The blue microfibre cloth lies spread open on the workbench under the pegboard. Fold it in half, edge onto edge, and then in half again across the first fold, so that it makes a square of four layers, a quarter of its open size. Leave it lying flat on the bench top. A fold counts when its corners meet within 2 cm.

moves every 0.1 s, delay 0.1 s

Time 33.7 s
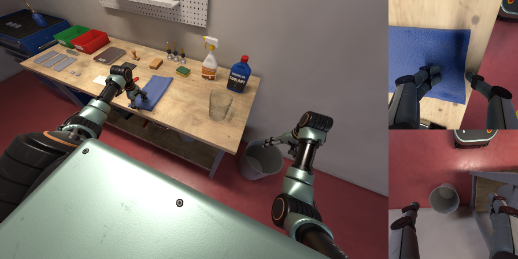C558 R607658318500600500409500542126t500425646i512574647m488574647e574619248 L419658392503599512467512406046t500532645i512469647m488469647e406600306

L501502499t500498500i500502500m500502500
L501502500501500499500t500494499i500505499m500505499
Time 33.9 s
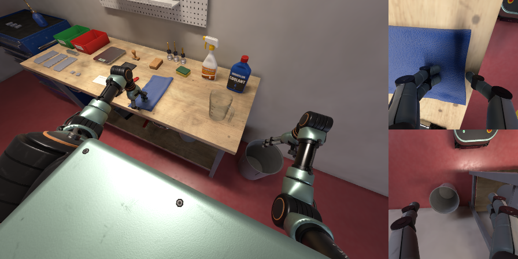C558 R607658318500600500409500542126t500425646i512574647m488574647e574619248 L419658393503599512468512406046t500532645i512469646m488469647e406600307

L502502501502500499500t500490498i500508498m500508498
L502502502t500489498i500508499m500508499
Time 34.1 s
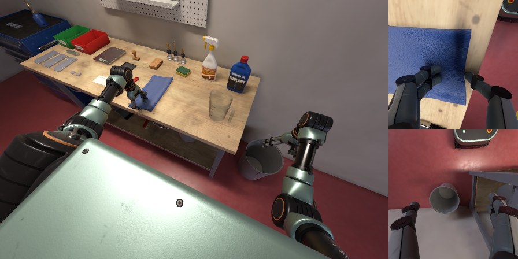C558 R607658318500600500409500542126t500425646i512574647m488574647e574619248 L419658393504599512468513406041t500529645i512471646m488472646e406600307

L502501502502500499500t500491498i500507499m500507499
L501500502502500499500t500493499i500507499m500507499
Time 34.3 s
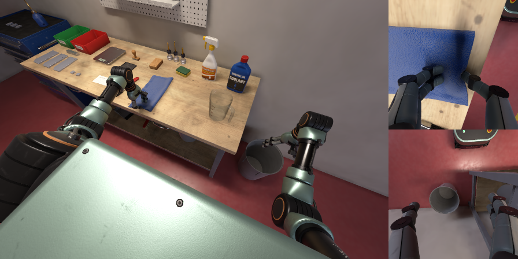C558 R607658318500600500409500542126t500425646i512574647m488574647e574619248 L420659394504599513468514406030t500522643i512476645m488476645e406601307

L501500501503500499500t500494499i500506499m500506499
L501500501503500499500t500495499i500506499m500506499
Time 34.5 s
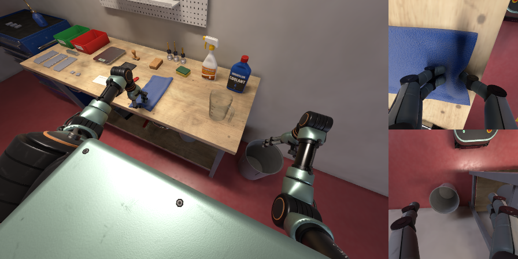C558 R607658318500600500409500542126t500425646i512574647m488574647e574619248 L420659394505599515468516407022t500519643i512479645m488480645e406601306

L501501500503500499500t500496500i500505500m500505500
L501501501503500499500t500496500i500505500m500505500
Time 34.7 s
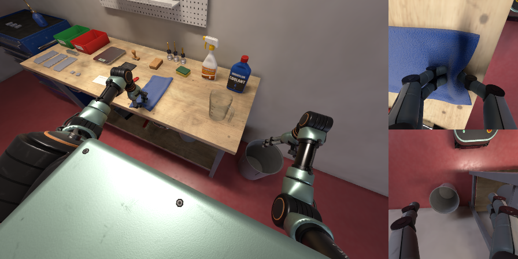C558 R607658318500600500409500542126t500425646i512574647m488574647e574619248 L420659395506598518468519407016t500515642i512483644m488483644e405601305

L501501501503500499500
L501501501503500499500t500497500i500504500m500505500
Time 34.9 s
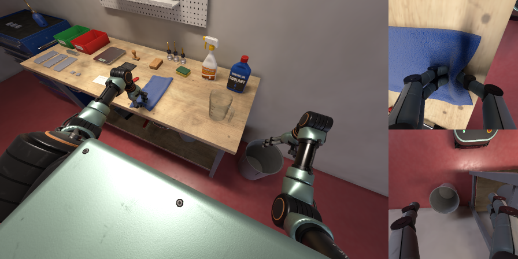C558 R607658318500600500409500542126t500425646i512574647m488574647e574619248 L420659396507598520468521408012t500513642i512484645m488484645e405601305

L501501502503500499500t500497499i500504499
L501501502t500496499i500504499m500504499
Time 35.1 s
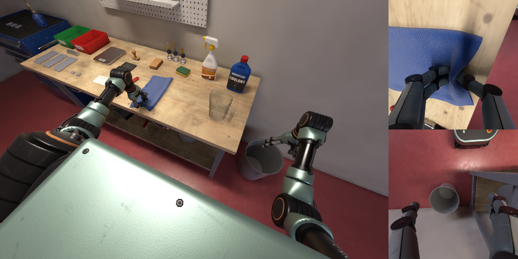C558 R607658318500600500409500542126t500425646i512574647m488574647e574619248 L420659396507597522468523408009t500512642i512486645m488486645e404601305

L501501502i500504499m500504499
L501501501t500496500
